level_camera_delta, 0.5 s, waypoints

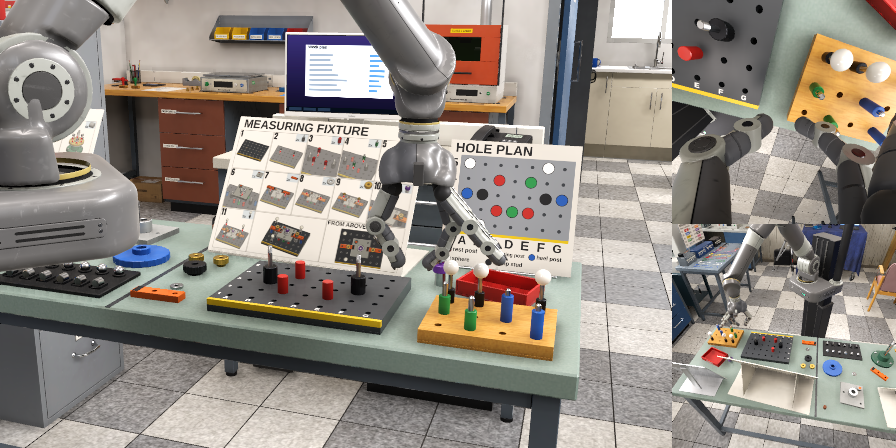R 122 338 1072, 0 100 0, 100 0 -8, 24, tips 0 -25 175, 30 122 159, 0 23 178, -30 123 159. Base. Camera 440, 0 26 97, 100 -1 0

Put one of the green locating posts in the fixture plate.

R583543455500526500500t500500500i500504496m500500500r500503497 B500500500
